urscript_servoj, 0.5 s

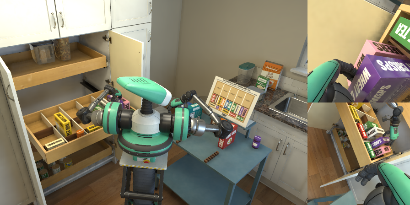R joints 42 65 -29 126 93 -75 -36, 390 -172 1141, 21 -4 -98, 16 99 -1, 61, tips 15 9 124, 23 85 126, 6 85 126, -10 40 66, -21 39 59. L joints 50 52 -41 86 53 -56 -29, 625 343 1073, 35 38 -86, -74 67 -1, 46, tips 16 -17 124, 23 -78 125, 7 -78 125, -10 -43 56, -22 -42 51. Torso joints 379. Base. Camera -1208 -135 2153, 86 7 -50, 10 -99 4
servoj([0.7268, 1.1404, -0.5129, 2.1967, 1.6175, -1.3028, -0.6270]) # right
rq_move(92) # right
set_thumb([0.015, 0.009, 0.124]) # right
set_index([0.023, 0.085, 0.126]) # right
set_middle([0.006, 0.085, 0.126]) # right
set_ring([-0.010, 0.040, 0.066]) # right
set_little([-0.021, 0.039, 0.059]) # right
servoj([0.8703, 0.9122, -0.7125, 1.5080, 0.9334, -0.9732, -0.5145]) # left
rq_move(132) # left
set_thumb([0.016, -0.017, 0.124]) # left
set_index([0.023, -0.078, 0.125]) # left
set_middle([0.007, -0.078, 0.125]) # left
set_ring([-0.010, -0.043, 0.056]) # left
set_little([-0.022, -0.042, 0.051]) # left
set_torso([0.379])
set_base([0.000, 0.000, 0.0000])

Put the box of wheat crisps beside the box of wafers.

servoj([0.7282, 1.1391, -0.5137, 2.1966, 1.6168, -1.3040, -0.6260]) # right
rq_move(93) # right
set_middle([0.006, 0.084, 0.126]) # right
servoj([0.8661, 0.9141, -0.7127, 1.5076, 0.9340, -0.9681, -0.5158]) # left
rq_move(121) # left
set_thumb([0.015, -0.014, 0.124]) # left
set_index([0.023, -0.081, 0.125]) # left
set_middle([0.007, -0.080, 0.126]) # left
set_ring([-0.011, -0.042, 0.056]) # left
set_base([0.000, 0.000, 0.0005])
